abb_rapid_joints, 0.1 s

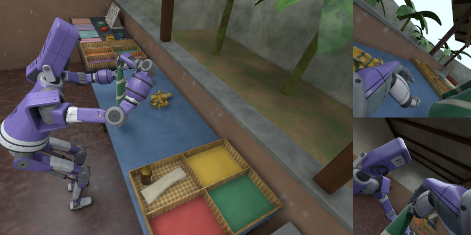R joints 118 32 -42 72 150 -94 -47, 443 -75 487, -32 61 -72, -34 64 69, 0, tips 15 42 122, 20 56 125, 4 56 124, -13 52 122. L joints 67 42 -32 87 116 -56 13, 550 93 168, -32 -90 -30, -94 34 0, 42, tips 15 -19 124, 21 -75 125, 4 -75 125, -12 -76 122. Torso joints 375. Base. Camera 222 -1084 1025, 41 63 -66, 89 -45 11
T_ROB_R: MoveAbsJ [118.1,32.0,-41.9,71.8,150.1,-94.1,-47.2], vmax, fine, tool0;
T_ROB_R: g_MoveTo 0.0;
T_ROB_R: Set_thumb [15.3,42.4,122.3];
T_ROB_R: Set_index [20.5,55.8,124.9];
T_ROB_R: Set_middle [3.6,56.2,124.2];
T_ROB_R: Set_ring [-12.6,52.4,121.8];
T_ROB_L: MoveAbsJ [66.8,41.8,-31.8,86.7,116.5,-55.5,12.9], vmax, fine, tool0;
T_ROB_L: g_MoveTo 41.5;
T_ROB_L: Set_thumb [15.3,-18.6,124.4];
T_ROB_L: Set_index [20.8,-74.9,125.4];
T_ROB_L: Set_middle [3.7,-75.4,125.1];
T_ROB_L: Set_ring [-12.2,-75.7,121.7];
Set_torso [374.8];
Set_base [0.0,0.0,0.0];

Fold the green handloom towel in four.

T_ROB_R: MoveAbsJ [118.2,30.2,-41.7,70.5,151.3,-96.4,-47.3], vmax, fine, tool0;
T_ROB_R: Set_thumb [16.2,50.3,119.3];
T_ROB_R: Set_index [20.7,50.1,122.4];
T_ROB_R: Set_middle [3.7,54.1,123.4];
T_ROB_R: Set_ring [-12.6,52.3,121.8];
T_ROB_L: MoveAbsJ [71.8,35.9,-33.8,77.6,117.8,-63.2,8.1], vmax, fine, tool0;
T_ROB_L: g_MoveTo 41.6;
T_ROB_L: Set_thumb [15.3,-18.5,124.4];
T_ROB_L: Set_index [20.8,-75.0,125.4];
T_ROB_L: Set_ring [-12.2,-76.4,121.6];
